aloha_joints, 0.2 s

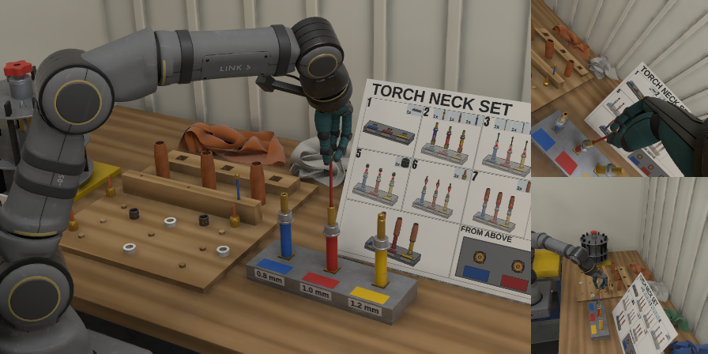R joints 38 14 -4 81 26 65 -48, 453 -245 229, -10 6 -99, 100 0 -10, 2, tips 13 31 105, 18 47 104, 4 44 103. Torso joints 470. Base. Camera -610 -789 792, 76 47 -45, 51 -86 -5
[0.659, 0.241, -0.078, 1.412, 0.462, 1.138, -0.830, 0.03, 0.013, 0.031, 0.105, 0.018, 0.047, 0.104, 0.004, 0.044, 0.103, 0.470, 0.000, 0.000, 0.000]

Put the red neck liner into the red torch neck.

[0.659, 0.239, -0.078, 1.430, 0.465, 1.123, -0.837, 0.00, 0.012, 0.034, 0.104, 0.018, 0.045, 0.104, 0.004, 0.043, 0.102, 0.470, 0.000, 0.000, 0.000]
